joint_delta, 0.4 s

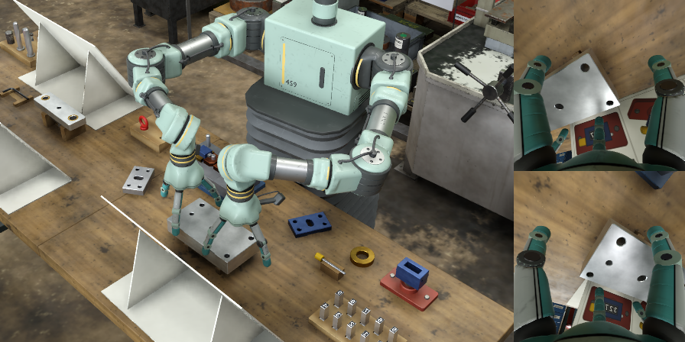R joints 93 16 -91 80 -123 110 127, 554 -54 67, 0 0 -100, 15 99 0, 142, tips 0 -83 147, 71 40 147, -71 41 147. L joints 85 23 -76 78 -141 124 92, 579 128 70, 0 0 -100, 15 99 0, 142, tips 0 82 147, 71 -41 146, -71 -41 147. Torso joints 323. Camera 1532 830 1243, -64 -44 -63, -57 82 1

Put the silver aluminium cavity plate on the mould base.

R485501500504493488509500t500500500i500500500m500500501 L484496495492495488502499t500500500i500500500m500500500
